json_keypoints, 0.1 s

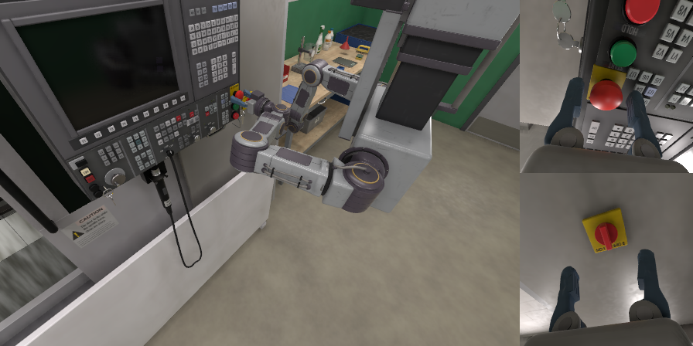R 513 -348 1199, 97 -23 0, 23 97 2, 72. L 499 -58 1411, 97 -23 0, 23 97 0, 52. Base. Camera 96 653 1852, 27 -64 -71, -89 -45 6
{"right": {"points": [395.7, -320.4, 1198.9, 502.1, -392.4, 1198.4, 523.0, -302.8, 1200.5]}, "left": {"points": [382.2, -30.7, 1411.0, 507.2, -22.7, 1411.1, 491.0, -92.8, 1411.0]}, "base": [0.0, 0.0, 0.000]}

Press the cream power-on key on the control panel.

{"right": {"points": [395.9, -320.3, 1198.8, 502.4, -392.3, 1198.3, 523.2, -302.8, 1200.5]}, "left": {"points": [371.1, -27.1, 1411.1, 496.1, -19.1, 1411.1, 479.9, -89.2, 1411.1]}, "base": [0.0, -0.1, 0.000]}
